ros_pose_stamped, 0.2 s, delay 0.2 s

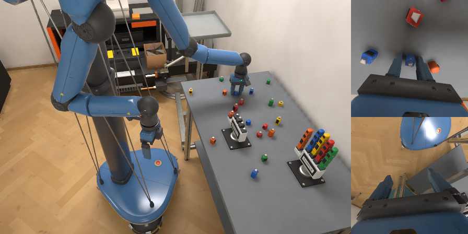R 210 -205 952, 0 0 -100, 0 100 0, 94. L 504 407 817, 0 0 -100, -93 -36 0, 38. Base. Camera 474 -780 1770, -19 67 -72, 96 28 1
right_pose: {position: {x: 0.2100, y: -0.2050, z: 0.9522}, orientation: {x: 0.000, y: -1.000, z: 0.000, w: 0.000}}
right_gripper: {position: 0.0940}
left_pose: {position: {x: 0.5041, y: 0.4066, z: 0.8168}, orientation: {x: 0.825, y: -0.565, z: 0.000, w: 0.002}}
left_gripper: {position: 0.0384}
base: {forward: 0.0000, left: 0.0000, turn_left: 0.000}

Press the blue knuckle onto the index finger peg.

right_pose: {position: {x: 0.2096, y: -0.2053, z: 0.9521}, orientation: {x: 0.000, y: -1.000, z: 0.000, w: 0.000}}
left_pose: {position: {x: 0.5031, y: 0.4066, z: 0.8155}, orientation: {x: 0.825, y: -0.565, z: 0.000, w: 0.001}}
left_gripper: {position: 0.0003}
base: {forward: 0.0001, left: 0.0000, turn_left: 0.000}
